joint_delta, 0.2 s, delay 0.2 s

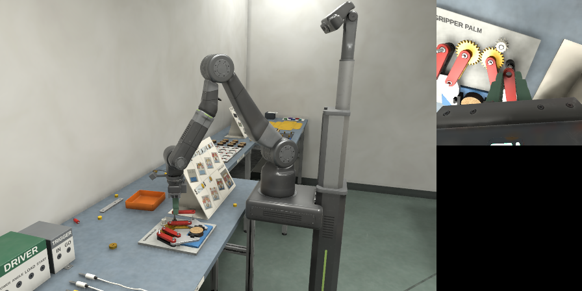R joints -40 46 101 0 32 18, 429 226 73, 0 0 -100, 36 -93 0, 19. Torso joints 534. Base. Camera -121 1335 644, 31 -92 -24, -95 -32 0

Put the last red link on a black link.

R503501501500498497481 B500500500
